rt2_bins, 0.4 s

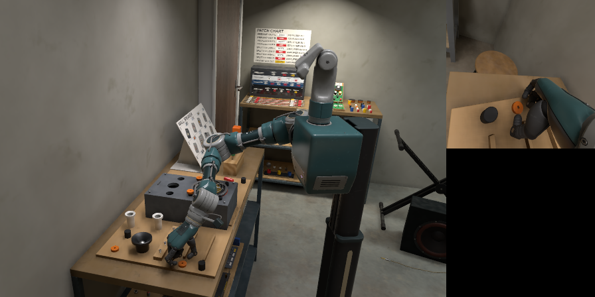R 504 106 22, -1 0 -100, 85 53 0, 24, tips 17 20 107, 17 74 108, 7 44 74, -10 40 66, -21 39 60. Base. Camera 469 1100 836, -9 -92 -37, -100 8 2

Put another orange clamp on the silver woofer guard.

0 128 128 119 128 128 128 191 128 128 128 128 128 128 128 128 128 128 128 128 128 128 128 128 128 128
